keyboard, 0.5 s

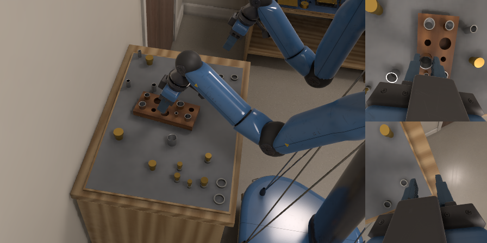R 208 956 1146, -31 94 13, 39 0 92, 40. L -22 987 863, -30 94 13, 42 1 91, 27. Base. Camera 1070, 3 78 63, 100 -4 0

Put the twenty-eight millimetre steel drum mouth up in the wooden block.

L> d3 f8 w3 x10
